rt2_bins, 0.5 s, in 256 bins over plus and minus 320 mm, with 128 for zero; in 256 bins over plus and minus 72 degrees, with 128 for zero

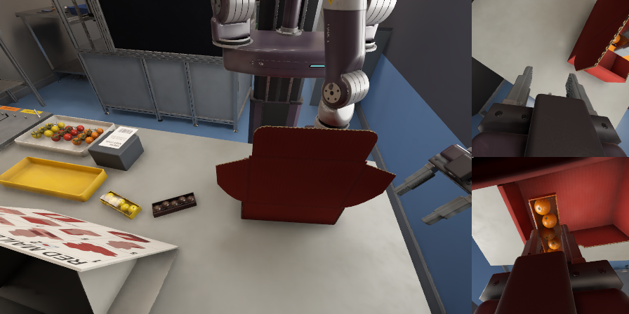R 408 58 124, -1 -1 -100, 0 -100 1, 37. L 535 225 169, 17 -57 -80, -95 -31 2, 60. Base. Camera 815 -118 527, -73 -6 -68, -8 100 0

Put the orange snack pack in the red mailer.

0 129 130 128 128 128 129 173 128 128 128 128 128 128 92 128 128 128
